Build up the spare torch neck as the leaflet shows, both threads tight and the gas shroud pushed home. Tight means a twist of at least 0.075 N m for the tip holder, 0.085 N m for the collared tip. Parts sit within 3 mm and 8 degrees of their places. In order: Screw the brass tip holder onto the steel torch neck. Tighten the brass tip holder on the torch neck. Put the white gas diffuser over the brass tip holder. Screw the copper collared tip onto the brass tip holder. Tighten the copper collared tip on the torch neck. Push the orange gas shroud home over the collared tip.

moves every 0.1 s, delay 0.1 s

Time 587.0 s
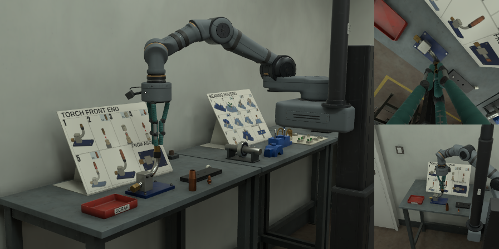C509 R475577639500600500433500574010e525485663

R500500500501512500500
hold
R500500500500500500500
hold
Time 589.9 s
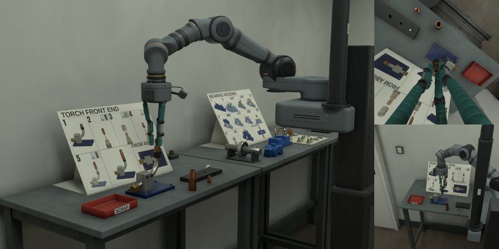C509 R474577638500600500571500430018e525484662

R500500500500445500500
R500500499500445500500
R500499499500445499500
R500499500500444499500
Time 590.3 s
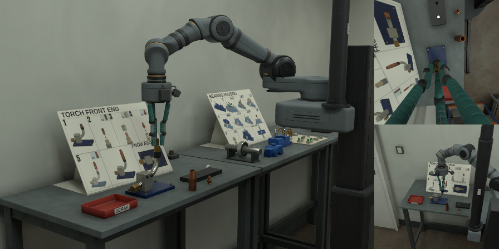C509 R474577638499600500600501505018e525483662

R500500500500444500500
R500500501500445500500
R500500500500449500500
R500500500500468500500
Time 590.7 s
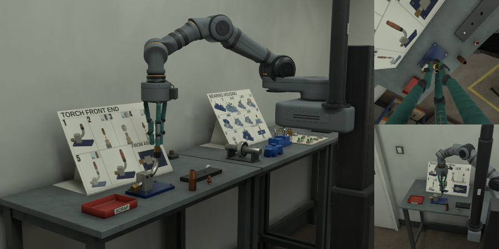C509 R474577639500600500563500578018e525483662

R500500500500489500500
R500500500
R500500500500500500481
hold
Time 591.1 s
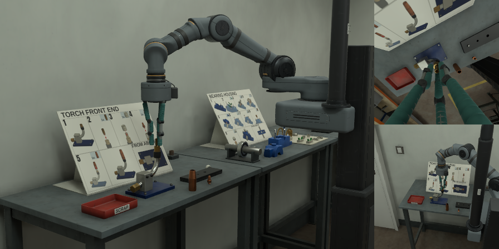C509 R474577639500600500538500593018e525483662

hold
hold
hold
hold
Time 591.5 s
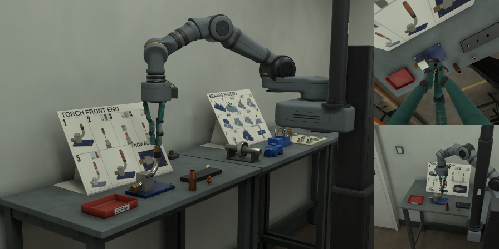C509 R474577639500600500538500593011e525483662

hold
hold
R500500500500504500500
R500500500500523500500
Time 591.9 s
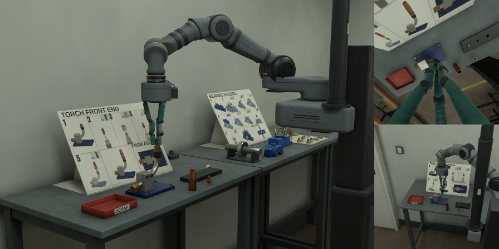C509 R474577639500600500538500593010e525483662

R500500500500544500500e501502502
R500500500501554500500
R500500500500555500500
R500500500500555500500
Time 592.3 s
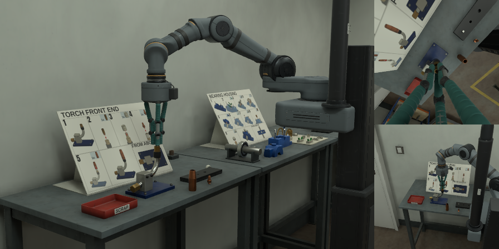C509 R475577639500600500581500559010e525483662

R500500500500555500500
R500500500500555500500
R500500500500555500500
R500500500500555500500e500503501
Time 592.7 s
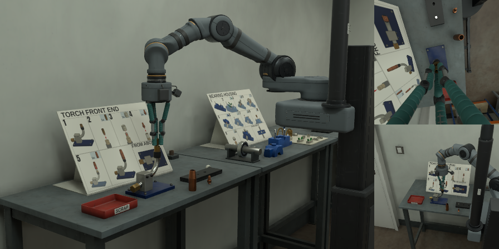C509 R475577639500600500598500480010e525483662

R500500500501555500500
R500500500500555500500
R500500500500556500500
R500500500500556500500
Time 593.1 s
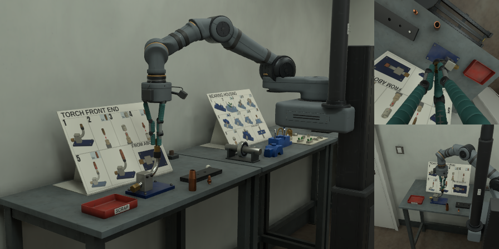C509 R475577639500600500551500414010e525483662

R500500500500555500500
R500500500500555500500
R500500500500556500500e501502502
R500500500500555500500
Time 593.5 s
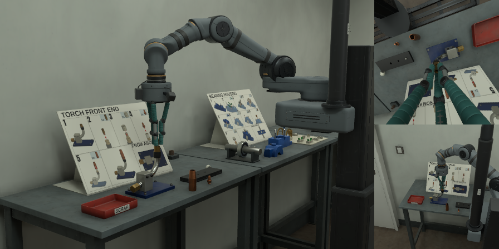C509 R475577639500600500469500405010e525483662

R500500500500555500500
R500500500501556500500
R500500500501555500500
R500500500500555500500
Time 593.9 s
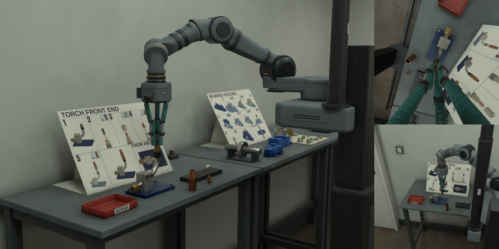C509 R475577639500600500409500459010e525484662

R500500500500555501500e501504502
R500500500501555500500
R500500500500556500500
R500500500500556500500
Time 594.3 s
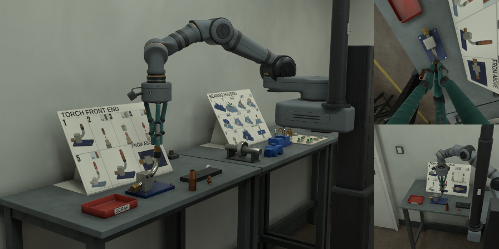C509 R475577639500600500408500540010e525485663

R500500500501551500500
R500500500501532500500
R500500500500511500500
hold
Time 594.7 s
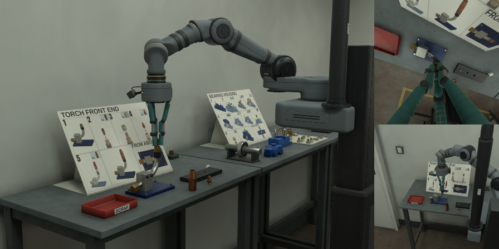C509 R475577639500600500455500589010e525485663

hold
R500500500500500500510
R500500500500500500508
hold
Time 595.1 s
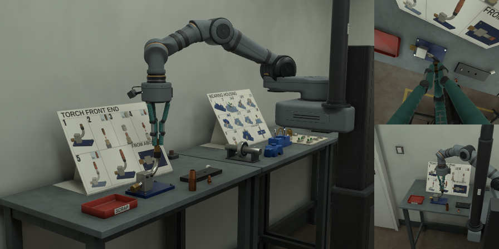C509 R475577639500600500457500590013e525485663

hold
R500500500500487500500
R500500500500465500500
R500500500500450500500
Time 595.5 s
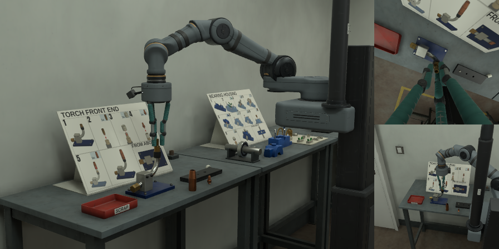C509 R475577639500600500444500583018e525485663

R500500500500445500500
R500500500500445500500
R500500500500445500500
R500500500500445500500
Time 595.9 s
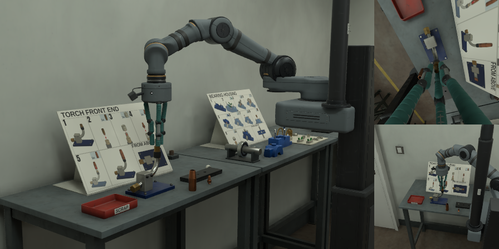C509 R475577639500600500401500515018e525484662

R500500500500445500500
R500500500500444500500
R500500500500444500500
R500500500500444500500
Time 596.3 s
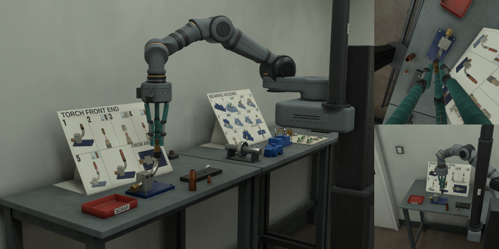C509 R475577638500600500423500437018e525484662

R499499500500445500500e500502501
R499499500500445499500
R500500500500445499500
R501501500500445500500
